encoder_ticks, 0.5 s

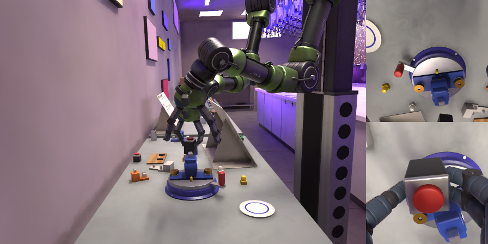R joints -38 20 73 -38 -80 -106, 537 53 144, -1 -1 -100, -84 54 0, 33, tips 0 -25 144, 12 25 147, -12 25 147. L joints 16 16 93 28 -80 136, 601 321 233, 0 0 -100, 86 -50 0, 126, tips 0 75 145, 12 -74 147, -12 -74 147. Torso joints 842. Base. Camera 797 1049 415, -23 -96 -18, -97 24 -4
1612,2271,2874,1612,1136,840,33,0,-25,144,12,25,147,-12,25,147,2234,2231,3103,2370,1137,3592,126,0,75,145,12,-74,147,-12,-74,147,842,0,0,2048

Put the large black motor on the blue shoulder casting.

1588,2294,2855,1654,1234,698,19,0,2,133,12,1,138,-12,1,138,2234,2230,3103,2370,1137,3592,126,0,75,145,12,-74,147,-12,-74,147,842,0,0,2048
